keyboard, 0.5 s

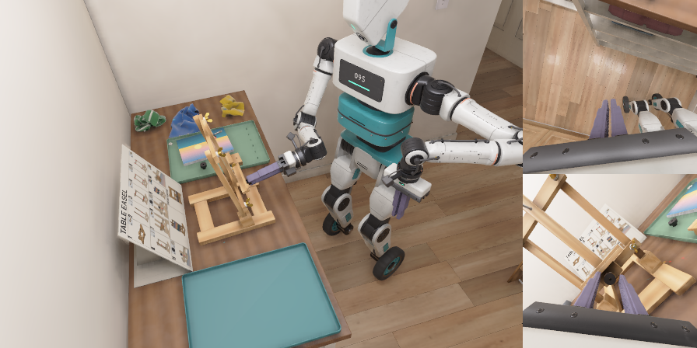R -114 912 931, -93 22 -30, 1 83 56, 43. L 358 933 760, 0 100 0, -63 0 77, 6. Base. Camera 1042, -6 69 72, 100 9 0

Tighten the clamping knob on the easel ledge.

R> i50 q12 j16 L> z2
